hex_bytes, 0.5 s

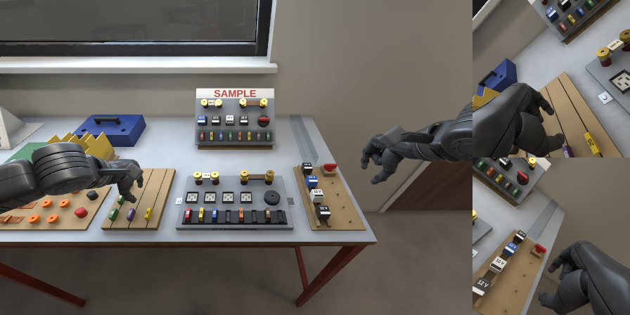R 326 350 325, 0 100 0, 1 0 100, 20, tips 15 23 124, 15 71 126, 6 44 74, -10 41 66, -22 39 59. L -275 435 331, -1 100 -1, 0 -1 -100, 21, tips 15 -22 125, 15 -72 125, 6 -44 74, -10 -41 66, -21 -39 59. Base. Head 0 40. Camera 512, 0 68 73, 100 0 0

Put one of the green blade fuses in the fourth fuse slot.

8067FD7FD800800800CA580080080080080080080080080080080080080080080054A7B08D2800800800C90800800800800800800800800800800800800800800800800800800800800
